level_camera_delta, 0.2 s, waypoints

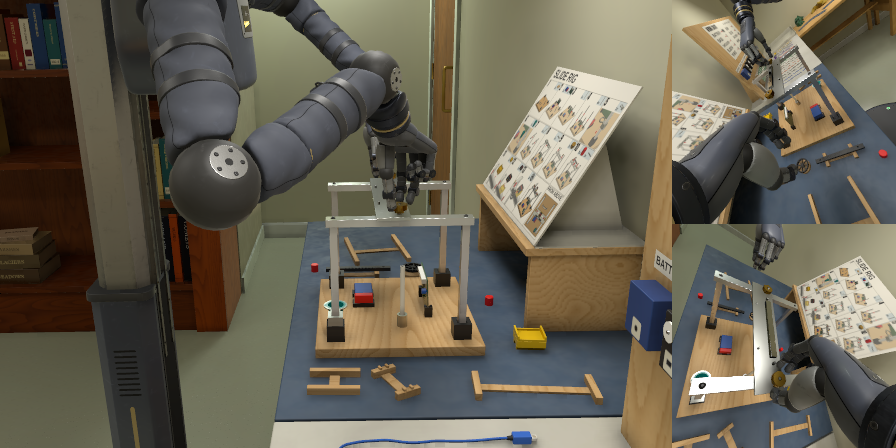R 93 278 996, 0 100 -1, 53 1 85, 32, tips 15 24 125, 24 70 126, 6 70 125, -10 41 66, -21 39 59. L 82 320 1375, 2 99 -14, -16 14 98, 33, tips 15 -23 124, 23 -70 125, 6 -71 125, -10 -40 66, -22 -39 59. Base. Camera 1362, -1 30 95, 100 2 0

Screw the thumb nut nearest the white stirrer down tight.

R501500499501454501501t500500500i500500500m500500500r500500499l501500499 L500500500500500500501t500499500i500501500m500500500r500500500l500500499 B500500500
